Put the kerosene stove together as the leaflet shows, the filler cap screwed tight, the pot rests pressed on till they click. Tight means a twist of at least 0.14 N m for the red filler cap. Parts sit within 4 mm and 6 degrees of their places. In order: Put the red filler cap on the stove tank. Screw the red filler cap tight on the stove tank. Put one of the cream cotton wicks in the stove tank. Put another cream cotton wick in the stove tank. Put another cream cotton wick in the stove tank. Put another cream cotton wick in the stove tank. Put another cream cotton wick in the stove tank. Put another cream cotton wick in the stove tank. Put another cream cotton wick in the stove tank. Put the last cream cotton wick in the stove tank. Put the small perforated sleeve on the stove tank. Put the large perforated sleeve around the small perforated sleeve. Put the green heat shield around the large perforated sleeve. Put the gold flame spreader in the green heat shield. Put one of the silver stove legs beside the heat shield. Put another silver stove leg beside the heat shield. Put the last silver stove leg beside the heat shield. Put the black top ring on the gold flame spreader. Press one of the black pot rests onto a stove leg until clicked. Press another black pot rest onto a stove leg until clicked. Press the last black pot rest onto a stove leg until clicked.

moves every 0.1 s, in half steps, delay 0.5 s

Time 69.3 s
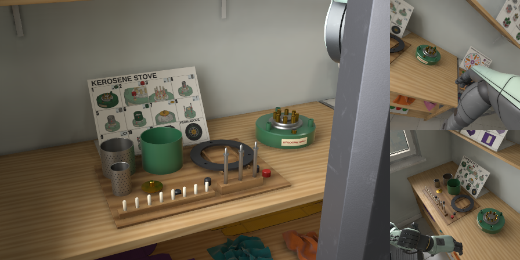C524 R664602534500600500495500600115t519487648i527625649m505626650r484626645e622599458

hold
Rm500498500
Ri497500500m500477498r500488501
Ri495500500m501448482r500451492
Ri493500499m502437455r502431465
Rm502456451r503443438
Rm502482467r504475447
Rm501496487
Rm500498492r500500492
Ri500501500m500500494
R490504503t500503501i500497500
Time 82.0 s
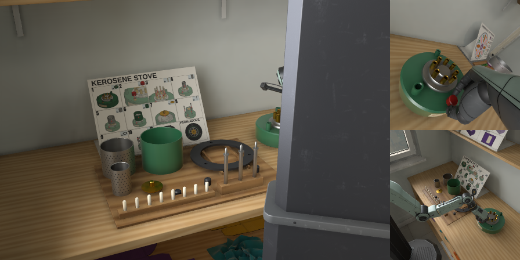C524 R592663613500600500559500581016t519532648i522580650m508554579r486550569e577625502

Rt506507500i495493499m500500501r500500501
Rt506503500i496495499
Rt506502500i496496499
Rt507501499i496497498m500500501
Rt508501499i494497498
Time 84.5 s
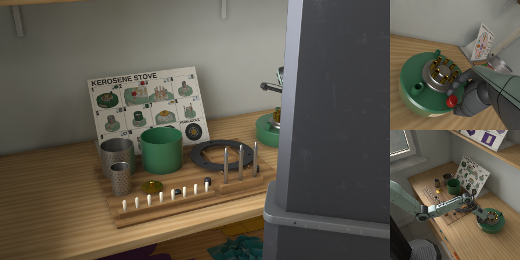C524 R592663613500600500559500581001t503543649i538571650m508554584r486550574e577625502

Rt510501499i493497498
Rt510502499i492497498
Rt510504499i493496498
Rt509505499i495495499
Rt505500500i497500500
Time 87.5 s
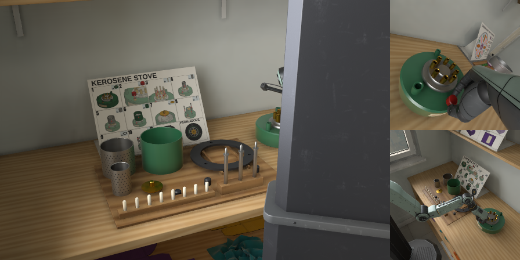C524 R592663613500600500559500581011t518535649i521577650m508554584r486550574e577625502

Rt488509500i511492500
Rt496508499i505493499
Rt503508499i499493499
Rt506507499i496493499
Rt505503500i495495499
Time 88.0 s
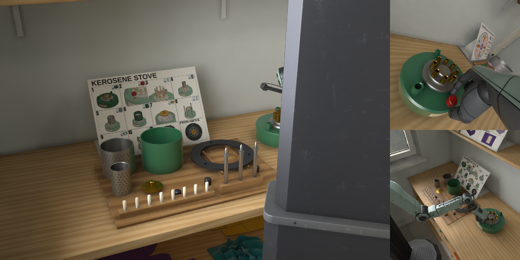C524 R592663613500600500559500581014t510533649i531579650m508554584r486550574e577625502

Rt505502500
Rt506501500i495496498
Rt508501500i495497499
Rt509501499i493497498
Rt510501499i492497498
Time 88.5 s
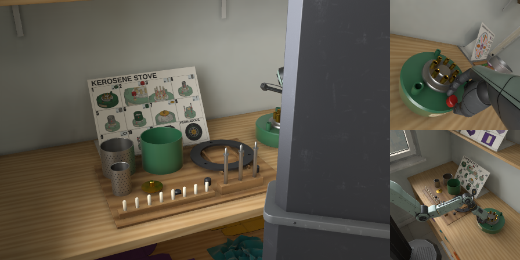C524 R592663613500600500559500581000t504544648i537571650m508554584r486550574e577625502

Rt510502499i492496498
Rt510504499i494495498
Rt508505499i495495499
Rt504500500i497500500
Rt503497500i499503500
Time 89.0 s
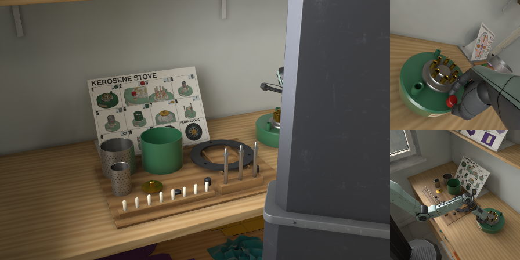C524 R592663613500600500559500581007t510539649i530575650m508554584r486550574e577625502

Rt501496499i500504499
Rt497497499i504502499
Rt490500500i510499500
R500500500t485505500i515495500
Rt485509500i513492500
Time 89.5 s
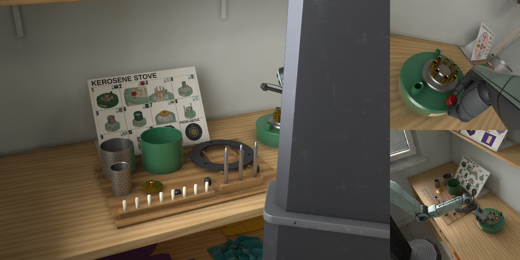C524 R592663613500600500559500581012t519535649i521578650m508554584r486550574e577625502

Rt492509500i507492500
Rt500508500i500493500
Rt505508500i496493499
Rt505506499i495493498
Rt505503500i496495499
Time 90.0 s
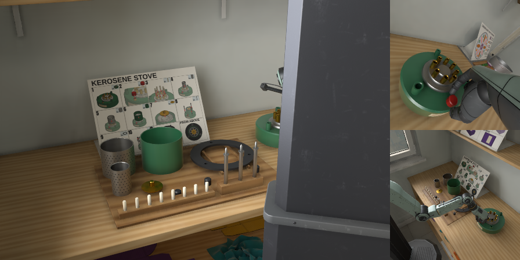C524 R592663613500600500559500581012t507535649i534577650m508554584r486550574e577625502

Rt506502500i496496499
Rt508501500i495497499
Rt509501499i494497498
Rt510501499i493497498
Rt510502499i492497498
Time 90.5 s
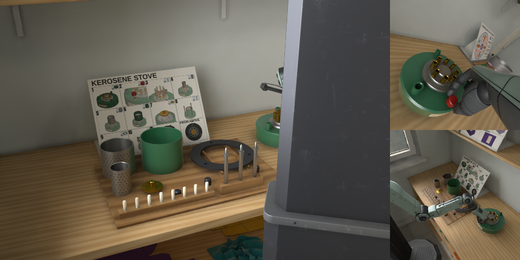C524 R592663613500600500559500581000t504544648i536571650m508554584r486550574e577625502

Rt510503499i493496498
Rt509505498i494495498
hold
Rt503498500i498501500
Rt502496500i500504500
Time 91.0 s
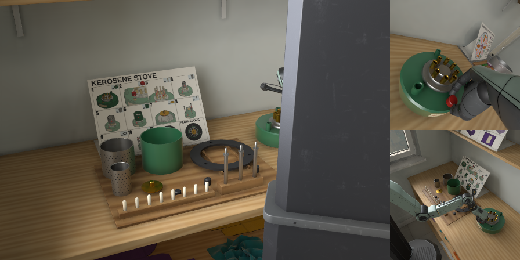C524 R592664613500600500559500581008t511538649i529576650m508554584r486550574e577625502

Rt500496500i502504500
R500500500t493499500i508501500
Rt486504500i513497500
Rt484508500i515493500
Rt489509499i509492499
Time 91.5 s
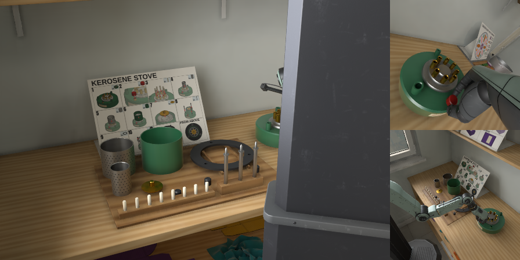C524 R592664613500600500559500581013t519534649i521578650m508554584r486550574e577625502

Rt497508499i503493499
Rt503507500i497493499
Rt505507500i495493499
Rt506504500i496495499
Rt506502500i496496499
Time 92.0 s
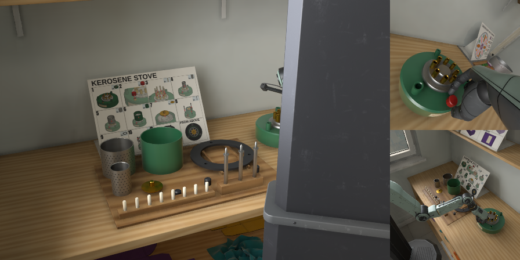C524 R592664613500600500559500581008t504537649i537575650m508554584r486550574e577625502

Rt507501500i496497499
Rt508501499i494497498
Rt509501499i493497498
Rt510502499i492497498
Rt510503499i493496498
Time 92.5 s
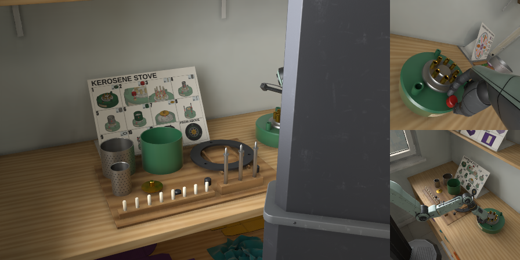C524 R592663613500600500559500581000t504543648i536571650m508554584r486550574e577625502

Rt510504499i494495499
Rt508505499
Rt504499500i497500500
Rt502497499i499503499
Rt501496499i500504499
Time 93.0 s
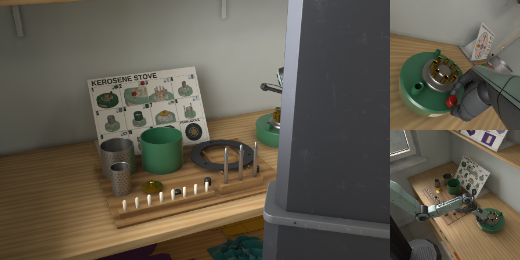C524 R592664613500600500559500581009t512537649i527576650m508554584r486550574e577625502

Rt496498500i505502500
R500500500t489501500i511499500
Rt484506500i515494500
Rt486509500i513492500
Rt494509500i506492500
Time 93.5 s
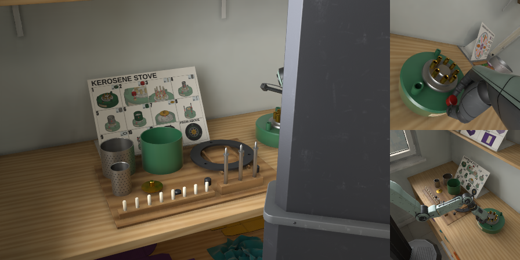C524 R592664613500600500559500581014t520533648i521579650m508554584r486550574e577625502

Rt501508500i499493499
Rt505507500i495493499
Rt506504500
Rt506503500i496496499
Rt507502499i496497498
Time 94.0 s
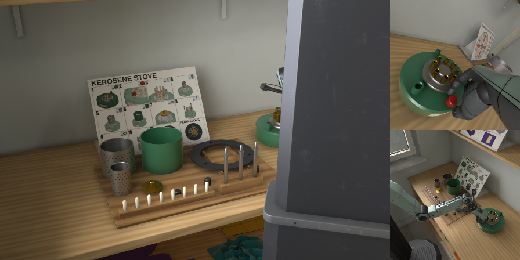C524 R592664613500600500559500581006t502538649i538574650m508554584r486550574e577625502

Rt507501499i494497498
Rt508501499i493497498
Rt510501499i493497498
Rt510503499i493497498
Rt510504499i494496499
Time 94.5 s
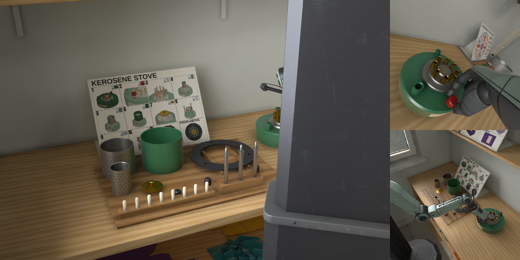C524 R592664613500600500559500581001t505542649i535572650m508554584r486550574e577625502

Rt509505499i495495499
Rt505500500i496500500
Rt503498499i498502499
Rt502496499i500504499
R500500500t498497500i503503500
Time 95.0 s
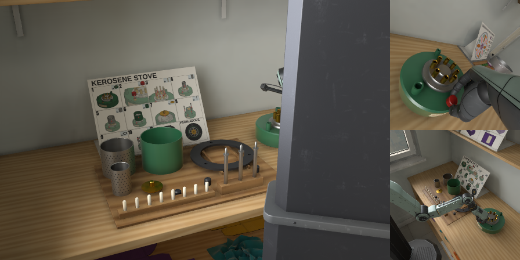C524 R592664613500600500559500581010t514536649i525577650m508554584r486550574e577625502

Rt491500500i509500500
Rt485505500i514495500
Rt485508500i514492500
Rt491508500i508492500
Rt498508500i501494500
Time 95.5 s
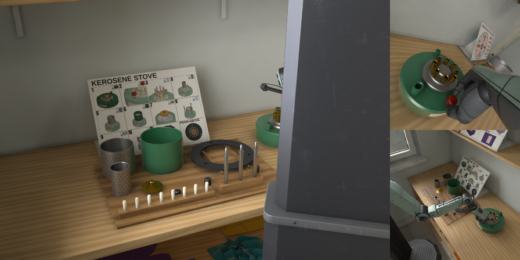C524 R592664613500600500559500581015t520532648i521580649m508554584r486550574e577625502

Rt504508500i497493499
Rt505507499i495493498
Rt505503500i496495499
Rt506502500i496496499
Rt507501500i495497499
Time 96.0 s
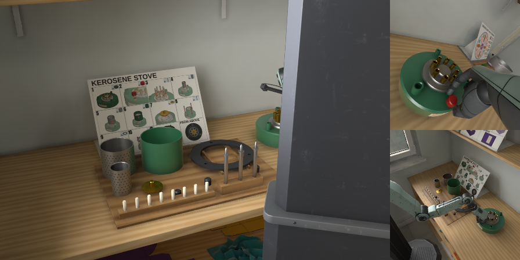C524 R592664613500600500559500581004t502540649i538572650m508554584r486550574e577625502

Rt509501499i494497498
Rt510501499i493497498
Rt510502499i493497498
Rt510503499i493496498
Rt509504498i494495498
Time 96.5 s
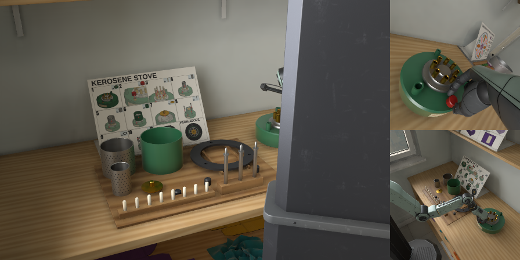C524 R592664613500600500559500581001t505542649i535572651m508554584r486550574e577625502

Rt508505498
Rt504499500i498501500
Rt502496500i499504500
Rt500497500i500504500
Rt494499500i506502500
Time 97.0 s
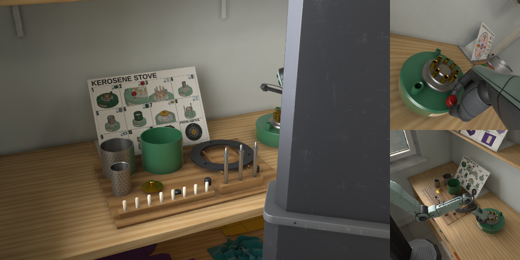C524 R592664613500600500559500581010t515536649i524577650m508554584r486550574e577625502

R500502500t487503500i512498500
Rt484507500i515493500
Rt488509500i511491500
Rt496508499i505493499
Rt503508499i499494499
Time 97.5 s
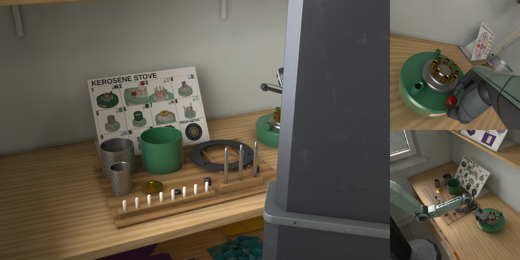C524 R592664613500600500559500581016t519532649i521581650m508554584r486550574e577625502

Rt506507500i496493499
Rt505503500i495495499
Rt506502500
Ri495497499
Rt507501499i494497498
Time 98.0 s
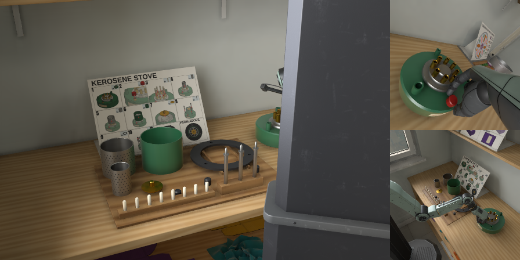C524 R592664613500600500559500581002t502542648i538571650m508554584r486550574e577625502

Rt509501499i493498498
Rt510501499i493497498
Rt510502499i493496498
Rt510504499i494495498
Rt508505499i495495499
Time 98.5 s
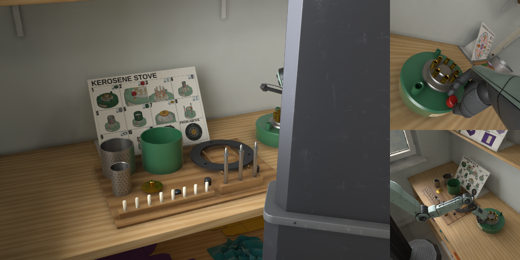C524 R592664613500600500559500581002t506542649i534573650m508554584r486550574e577625502

Rt505500500i497500500
Rt503497500i499503500
Rt502496499i500504499
Rt497497499i504502499
Rt489501500i510499500
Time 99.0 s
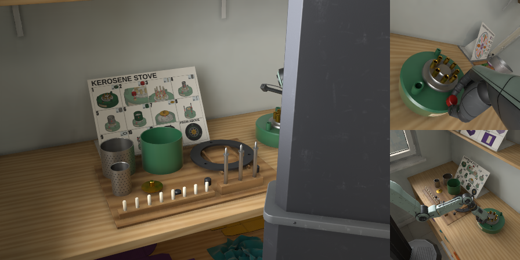C524 R592664613500600500559500581011t517536649i523577650m508554584r486550574e577625502

Rt484506500i514495500
Rt485509500i513492500
Rt492508500i507492500
Rt500508500i501494500
Rt505507500i496493499
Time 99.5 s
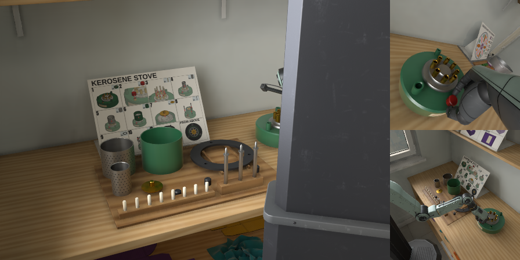C524 R592664613500600500559500581016t518532648i524581649m508554584r486550574e577625502

Rt506506500i495493499
Rt505503500i496496499
Rt506502500i496496499
Rt507501499i495497498
Rt509501499i494497498
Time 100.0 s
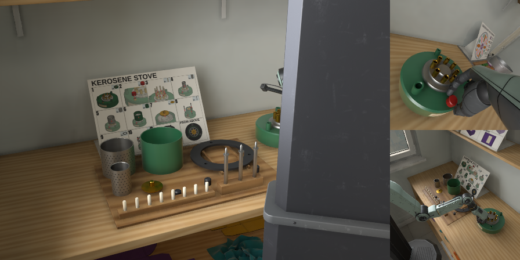C524 R592664613500600500559500581001t503543649i538571650m508554584r486550574e577625502

Rt510501499i493497498
Rt511502499i493497498
Rt510503499i493496498
Rt509505498i494495498
hold
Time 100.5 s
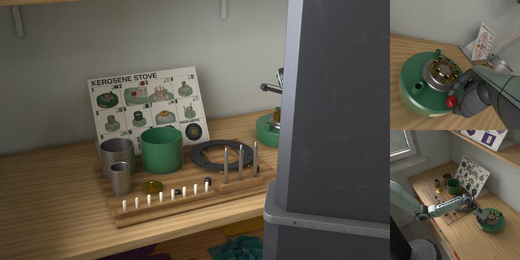C524 R592664613500600500559500581003t507541649i533573650m508554584r486550574e577625502

Rt503498500i498501500
Rt502496500i499504500
Rt500497500i502504500
R500500500t493499500i507501500
R500502500t486504500i513497500
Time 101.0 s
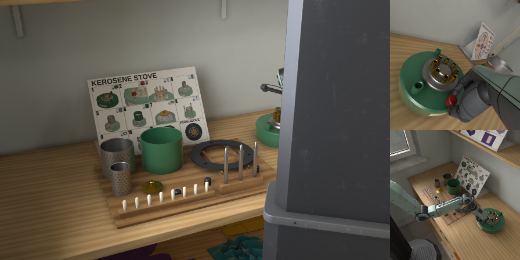C524 R592664613500600500559500581011t518535649i522577650m508554584r486550574e577625502

Rt484508500i515493500
Rt489509500i510492500
Rt497508500i503494500
Rt504507499i498494499
Rt506507499i495493498
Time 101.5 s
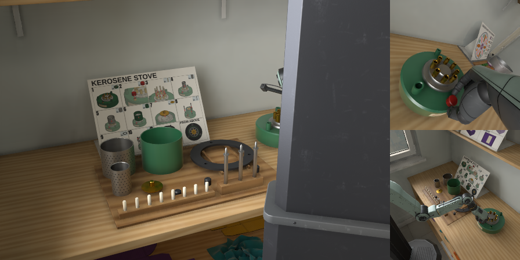C524 R592664613500600500559500581016t515532649i526581650m508554584r486550574e577625502

Rt506503500i496495499
Ri496496499
Rt507501500i496497499
Rt508501499i495497498
Rt509501499i493497498
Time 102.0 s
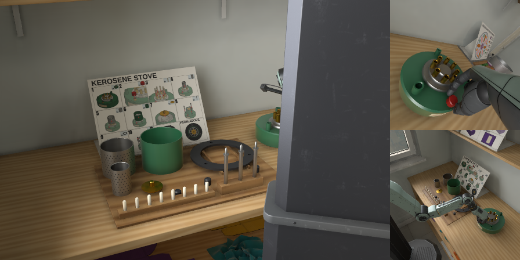C524 R592664613500600500559500581000t504544648i537571650m508554584r486550574e577625502

Rt510501499i492497498
Rt511502499i493496498
Rt510504499i494495499
Rt508505499
Rt504500500i497500500
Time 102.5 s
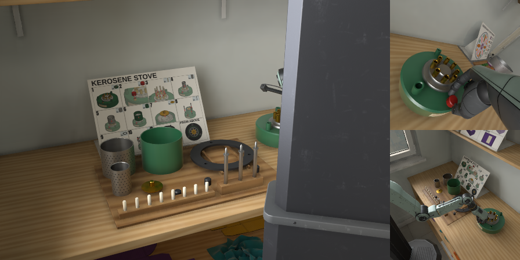C524 R592664613500600500559500581005t508540648i532574650m508554584r486550574e577625502

Rt503497499i499503499
Rt501496499i500504499
Rt496498500i505502500
R500500500t488501500i511499500
Rt484506500i515494500
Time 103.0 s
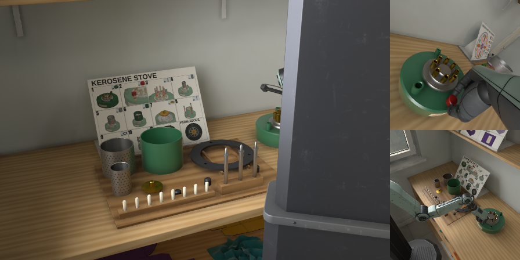C524 R592664613500600500559500581011t518535649i522577651m508554584r486550574e577625502

Rt486509500i512492500
Rt494509500i506493500
Rt502508500i500494500
Rt506507500i496493499
Rt506504500i495495499
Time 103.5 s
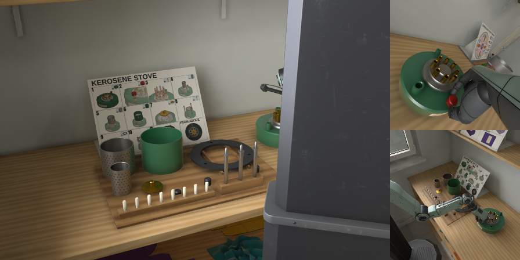C524 R592664613500600500559500581015t511533649i530579650m508554584r486550574e577625502

Rt505503500
Rt506502499i496497498
Rt507501499i495497498
Rt509501499i494498498
Rt510501499i493498498
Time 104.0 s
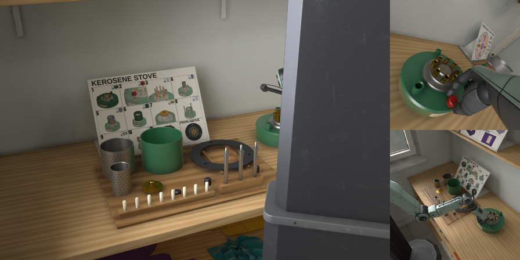C524 R592664613500600500559500581000t504543649i537570650m508554584r486550574e577625502

Rt510502499i492497498
Rt510503499i493496499
Rt509504499i494495499
Rt507500500i496500500
Rt505497500i498502499
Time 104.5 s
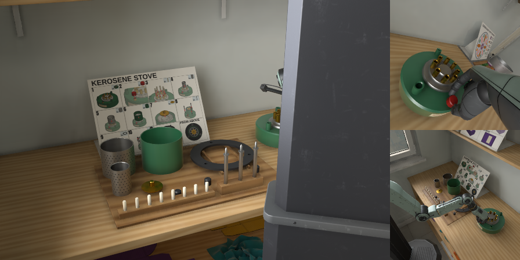C524 R592664613500600500559500581006t509539648i531575650m508554584r486550574e577625502

Rt504496500i500504500
Rt499497500i503503500
Rt492500500i509500500
Rt485505500i514496500
Rt484508500i514492500
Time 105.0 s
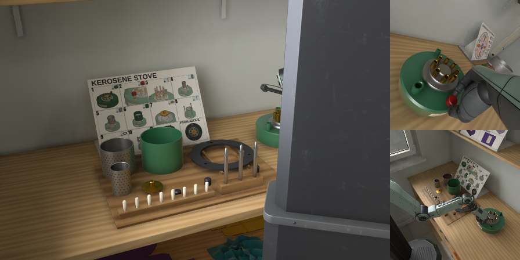C524 R592664613500600500559500581012t517535649i521578650m508554584r486550574e577625502

R500500500t490508500i508493500
Rt499508500i502494500
Rt505508499i497494499
Rt506507499i496493498
Rt505503500i496496499
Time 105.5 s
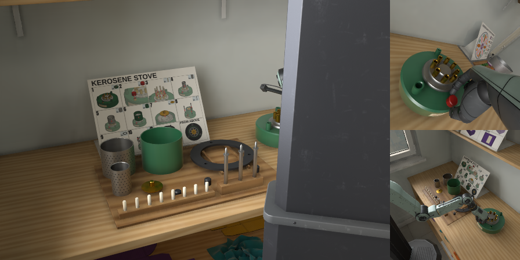C524 R592664613500600500559500581012t508535649i533577650m508554584r486550574e577625502

Rt506502500i496497499
Rt507501500i495497499
Rt508500499i494498498
Rt511500499i493498498
Rt512501499i492498498
Rt513502500i492497499
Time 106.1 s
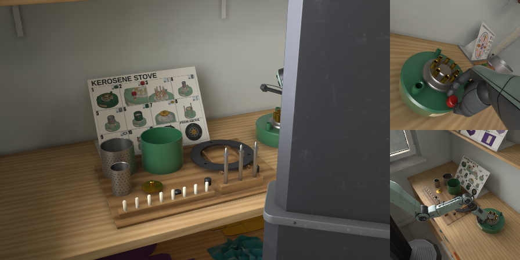C524 R592664613500600500559500581000t504543648i536571650m508554584r486550574e577625502

Rt512503500i494496499
Rt511504500
Rt506497500i498503500
Rt504494500i499507500
Rt502495500i500507500
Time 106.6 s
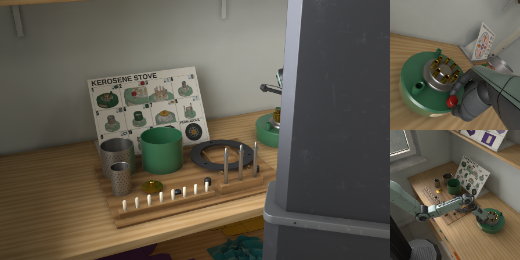C524 R592665613500600500559500581007t509539648i528575650m508554584r486550574e577625502

R499500502t495498500i506503500
Rt487503500i512498500
Rt484507500i515493500
Rt488509500i511492500
Rt496508500i504493500
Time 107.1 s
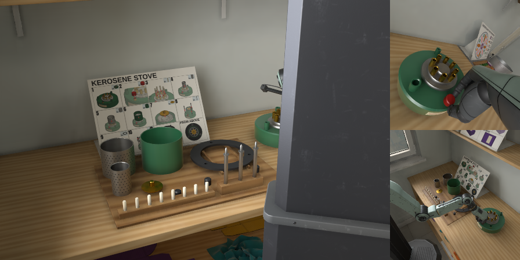C524 R592664613500600500559500581013t518534649i521577649m508554584r486550574e577625502

Rt502508499i498493499
Rt506507500i496492499
Rt506504500i496494499
Ri496495499
Rt504500499i495497498
